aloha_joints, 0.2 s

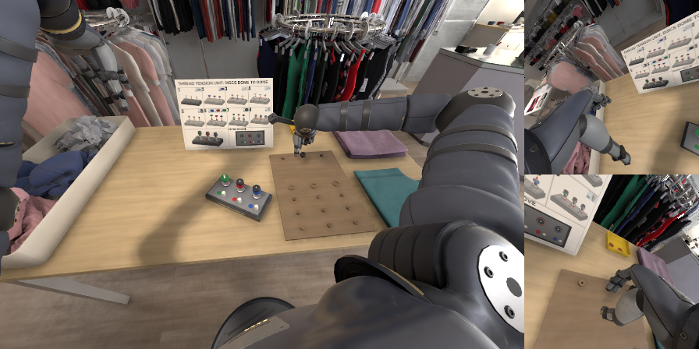R joints 112 68 -125 111 54 -74 95, 530 -415 98, 0 0 -100, 71 -70 0, 35, tips 15 22 125, 23 72 126, 6 72 125, -10 41 66, -21 40 59. L joints 90 6 -41 78 39 -115 43, 609 47 378, 0 0 -100, -100 0 0, 96, tips 15 12 123, 21 -106 124, 4 -106 125, -13 -107 122, -28 -104 102. Torso joints 653. Base. Camera 120 -37 543, 59 -32 -74, -47 -88 0
[1.568, 0.112, -0.718, 1.365, 0.687, -2.007, 0.749, 1.00, 0.015, 0.012, 0.123, 0.021, -0.106, 0.124, 0.004, -0.106, 0.125, -0.013, -0.107, 0.122, -0.028, -0.104, 0.102, 1.962, 1.191, -2.175, 1.929, 0.949, -1.296, 1.654, 0.36, 0.015, 0.022, 0.125, 0.023, 0.072, 0.126, 0.006, 0.072, 0.125, -0.010, 0.041, 0.066, -0.021, 0.040, 0.059, 0.653, 0.000, 0.000, 0.000]

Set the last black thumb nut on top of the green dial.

[1.568, 0.112, -0.718, 1.366, 0.687, -2.008, 0.750, 1.00, 0.015, 0.012, 0.123, 0.021, -0.106, 0.124, 0.004, -0.106, 0.125, -0.013, -0.107, 0.122, -0.028, -0.104, 0.102, 1.958, 1.256, -2.176, 1.884, 0.945, -1.154, 1.449, 0.37, 0.015, 0.021, 0.125, 0.023, 0.072, 0.126, 0.006, 0.072, 0.125, -0.010, 0.041, 0.065, -0.021, 0.040, 0.059, 0.653, 0.000, 0.000, 0.000]
